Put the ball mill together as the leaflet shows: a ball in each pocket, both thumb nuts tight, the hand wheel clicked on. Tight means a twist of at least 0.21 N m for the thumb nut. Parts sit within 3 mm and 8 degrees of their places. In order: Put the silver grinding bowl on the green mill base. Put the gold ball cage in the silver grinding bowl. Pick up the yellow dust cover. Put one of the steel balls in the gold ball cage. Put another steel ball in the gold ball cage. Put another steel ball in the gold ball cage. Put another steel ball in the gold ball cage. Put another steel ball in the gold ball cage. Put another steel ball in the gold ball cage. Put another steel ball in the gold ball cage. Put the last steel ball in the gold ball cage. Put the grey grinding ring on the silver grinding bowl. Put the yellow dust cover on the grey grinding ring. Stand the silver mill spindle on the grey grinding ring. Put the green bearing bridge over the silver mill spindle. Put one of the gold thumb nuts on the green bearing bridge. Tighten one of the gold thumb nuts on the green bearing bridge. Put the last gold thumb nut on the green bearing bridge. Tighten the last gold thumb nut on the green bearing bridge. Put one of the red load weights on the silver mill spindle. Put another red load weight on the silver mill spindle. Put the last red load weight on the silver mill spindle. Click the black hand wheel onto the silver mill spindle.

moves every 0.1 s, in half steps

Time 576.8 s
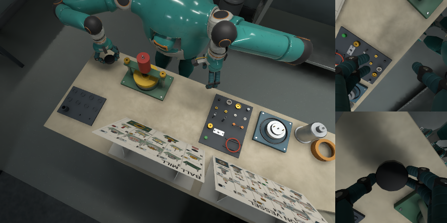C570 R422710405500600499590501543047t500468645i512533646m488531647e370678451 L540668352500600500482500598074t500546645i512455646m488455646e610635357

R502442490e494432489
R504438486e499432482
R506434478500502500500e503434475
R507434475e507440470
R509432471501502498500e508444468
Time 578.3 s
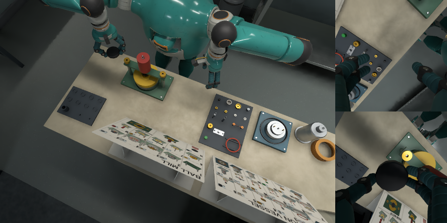C570 R443667381500600500594500535047t500468645i512533646m488531647e384632423 L540668352500600500482500598074t500546645i512455646m488455646e610635357

R553468467500504500500e545458461
R552472469498504499500e542468462
R550484473
R549484476500502500500
R549488481500502500500
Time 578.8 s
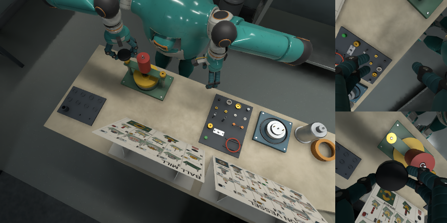C570 R456660373499600500594500533047t500468645i512533646m488531647e395624412 L540668352500600500482500598074t500546645i512455646m488455646e610635357

R549494485
R547498489498502499500
R542500491
R538502494
R534504494
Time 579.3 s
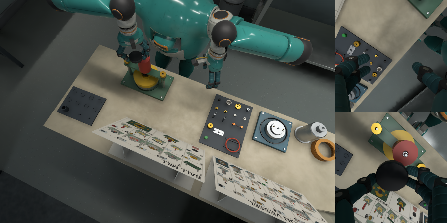C570 R468660371500600499595500532047t500468645i512533646m488531647e404621405 L540668352500600500482500598074t500546645i512455646m488455646e610635357

R532504493
R529502496
R523502498
R521502499
R516502499
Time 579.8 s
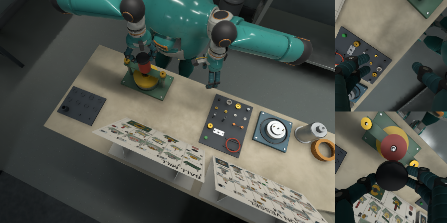C570 R474661370500600499595500532047t500468645i512533646m488531647e409621402 L540668352500600500482500598074t500546645i512455646m488455646e610635357

R512502499
R509500500
R504500500
hold
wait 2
R498500504
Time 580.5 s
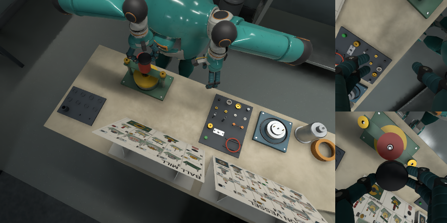C570 R476661369500600499595500532047t500468645i512533646m488531647e411620401 L540668352500600500482500598074t500546645i512455646m488455646e610635357

R498498510
R494498517
R492498523
R490500526
R489500528
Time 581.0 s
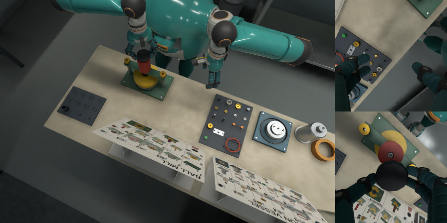C570 R475661374500600499595500532047t500468645i512533646m488531647e408620403 L540668352500600500482500598074t500546645i512455646m488455646e610635357

R489500528
R491502524502500501500
R495508515
R498512508
R498512504
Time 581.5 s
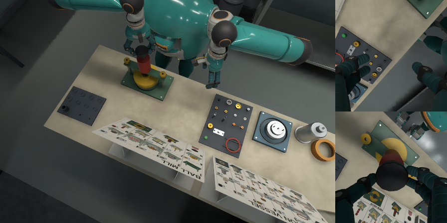C570 R473662380499600500595501532047t500468645i512533646m488531647e405620405 L540668352500600500482500598074t500546645i512455646m488455646e610635357

R497508501
hold
hold
hold
R500502500
R500504500
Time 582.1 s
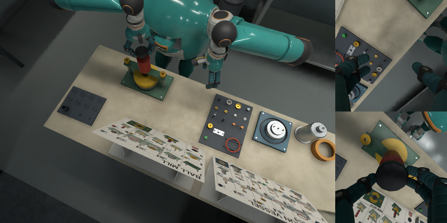C570 R472664380500600500595501532047t500468645i512533646m488531647e404621405 L540668352500600500482500598074t500546645i512455646m488455646e610635357

R500506500
R500506500
R502506501
R502504501
R500504500
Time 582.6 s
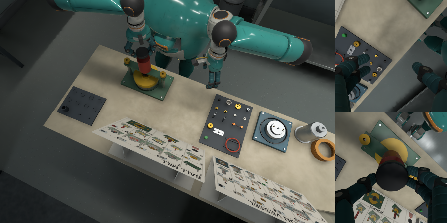C570 R473665380500600500595501532047t500468645i512533646m488531647e404621405 L540668352500600500482500598074t500546645i512455646m488455646e610635357

R500504500
R500504500
R500506500
R500506500
R500506500
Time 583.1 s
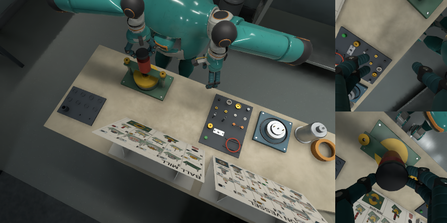C570 R473667380499600500595501532047t500468645i512533646m488531647e404622405 L540668352500600500482500598074t500546645i512455646m488455646e610635357

R500506500
R500506500
R500506500
hold
R498504499
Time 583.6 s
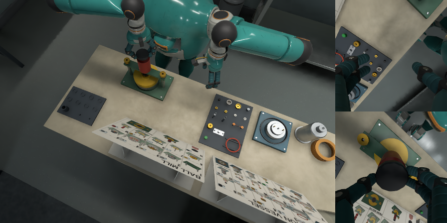C570 R473668380500600500595500532047t500468645i512533646m488531647e404623405 L540668352500600500482500598074t500546645i512455646m488455646e610635357

R498506499
R500508500
R500500500
hold
hold
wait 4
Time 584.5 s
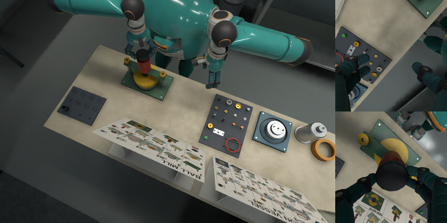C570 R472668380500600500595500532047t500468645i512533646m488531647e403623405 L540668352500600500482500598074t500546645i512455646m488455646e610635357

hold
hold
R500502500
hold
R499504502
hold
R500504500
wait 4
R500502500
hold
R498500499
R498498499
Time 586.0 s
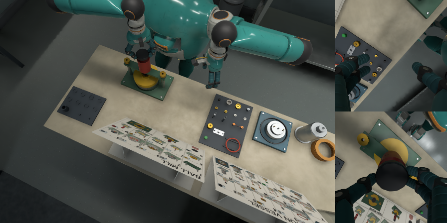C570 R472668380500600500595500532047t500468645i512533646m488531647e403623405 L540668352500600500482500598074t500546645i512455646m488455646e610635357

hold
R500498500
R500496500
hold
hold
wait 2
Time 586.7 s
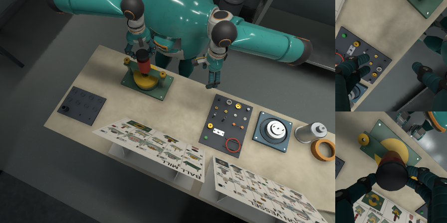C570 R472668380500600500595500532047t500468645i512533646m488531647e403623405 L540668352500600500482500598074t500546645i512455646m488455646e610635357

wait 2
R500498500
R500500500t500519495i500484496m500485496
Rt500506499i500494499m500495499
Rt500499500i500501500m500501500
Rt500498500i500502500m500502500
Rt500497500i500503500m500503500
Rt500497500i500504500m500504500
Rt500488500i500512500m500512500
Rt500484500i500514500m500516500
Rt500487500
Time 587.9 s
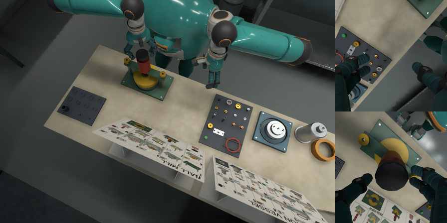C570 R472668380500600500595501532071t500455645i512544647m488543647e403623405 L540668352500600500482500598074t500546645i512455646m488455646e610635357

Ri500506500
hold
hold
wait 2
R502492501
R502482501
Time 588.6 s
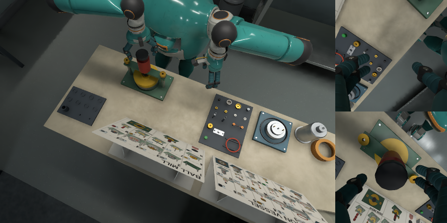C570 R472668380500600500595501532084t500449645i512550647m488550647e403623405 L540668352500600500482500598074t500546645i512455646m488455646e610635357

R500470500
R498460499
R489450499498498499500e502468525
R477448498498494499500e493466534
R447464495500488500500e472490536
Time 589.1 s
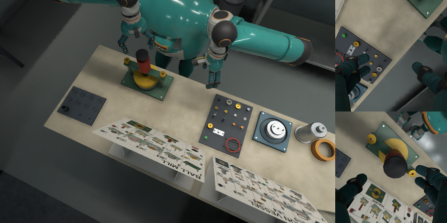C570 R469655379500600499594500535085t500449645i512550647m488550647e404617409 L540668352500600500482500598074t500546645i512455646m488455646e610635357

R419486493500484500500
R403502490500482500500
R400504491500480500500e448516551
R407504492502482501500e456510552
R415502493499484502500
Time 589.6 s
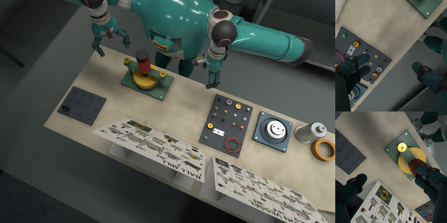C570 R444655377501600499587500550085t500449645i512550647m488550647e390621422 L540668352500600500482500598074t500546645i512455646m488455646e610635357

R422504492499484502500
R428502493499484502500e478506538
R438504496502486501500e483500536
R444504498500490500500
R451502497499492502500
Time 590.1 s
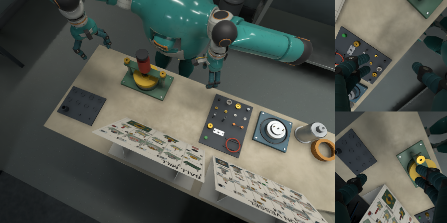C570 R427656376501600500580500560085t500449645i512550647m488550647e384624431 L540668352500600500482500598074t500546645i512455646m488455646e610635357

R457500498499492502500
R466500497500492500500
R472500498500494500500
R481500498
R487500499500498500500
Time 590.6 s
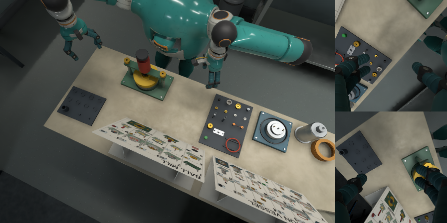C570 R418656376500600499576500564085t500449645i512550647m488550647e382626434 L540668352500600500482500598074t500546645i512455646m488455646e610635357

hold
hold
hold
hold
hold
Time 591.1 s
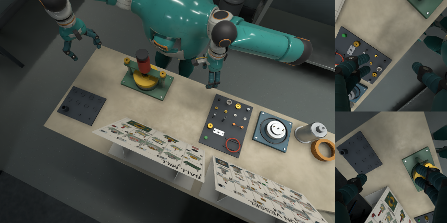C570 R418656376501600499576500565085t500449645i512550647m488550647e381627434 L540668352500600500482500598074t500546645i512455646m488455646e610635357

hold
hold
hold
hold
hold
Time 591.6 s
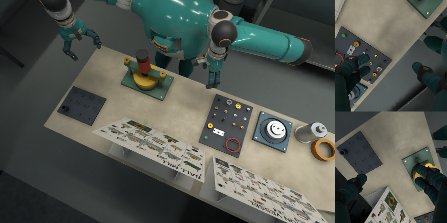C570 R418656376501600499576500565085t500449645i512550647m488550647e381627434 L540668352500600500482500598074t500546645i512455646m488455646e610635357

done
